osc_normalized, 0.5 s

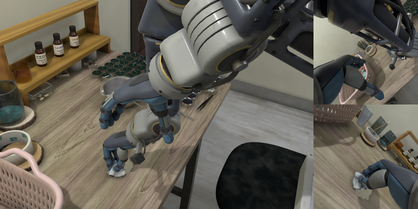R 694 -129 15, 0 10 -99, 100 0 0, 0, tips 13 35 104, 18 46 106, 3 45 105, -10 40 102. L 569 -24 275, 0 0 -100, -100 0 0, 81, tips 13 10 103, 18 -89 104, 3 -89 105, -11 -90 102. Camera 394 295 584, 34 -73 -59, -89 -45 5

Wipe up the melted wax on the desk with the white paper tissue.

[-0.001, 0.003, 0.000, 0.000, 0.000, 0.000, 0.99, 0.000, 0.000, 0.000, 0.000, 0.000, 0.000, 0.000, 0.000, 0.000, 0.000, 0.000, 0.000, 0.000, 0.000, 0.000, 0.000, 0.000, 0.000, -1.00, 0.000, 0.000, 0.000, 0.000, 0.000, 0.000, 0.000, 0.000, 0.000, 0.000, 0.000, 0.000]
